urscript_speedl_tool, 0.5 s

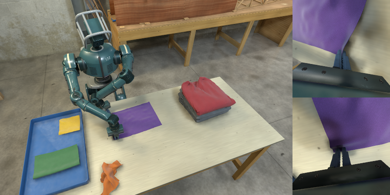R -216 1124 721, 0 100 0, 95 0 32, 8. L -304 1114 947, 37 93 8, -88 37 -30, 2. Base. Camera 1938, 0 70 71, 100 0 0

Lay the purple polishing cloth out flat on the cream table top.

speedl(in_tool([-0.021, -0.006, 0.002, -0.01, 0.02, 0.00]), a=5) # right
rq_move(234) # right
speedl(in_tool([0.000, 0.000, 0.000, 0.00, 0.00, 0.00]), a=5) # left
rq_move(254) # left
set_base([0.000, 0.000, 0.000])
